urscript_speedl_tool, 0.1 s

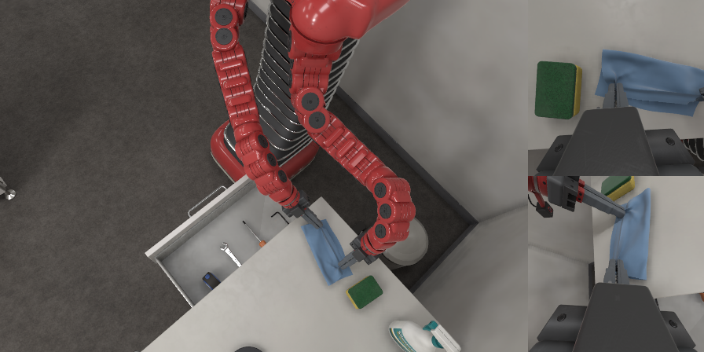R 281 1187 284, 69 61 -38, -72 59 -37, 2. L 362 1206 161, -32 91 -27, -65 0 76, 2. Camera 1395, 9 93 35, 100 -9 0

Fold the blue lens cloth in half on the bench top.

speedl(in_tool([-0.003, -0.016, 0.002, 0.00, 0.00, 0.00]), a=5) # right
rq_move(128) # right
speedl(in_tool([-0.001, -0.020, 0.000, 0.00, 0.00, 0.00]), a=5) # left
rq_move(160) # left
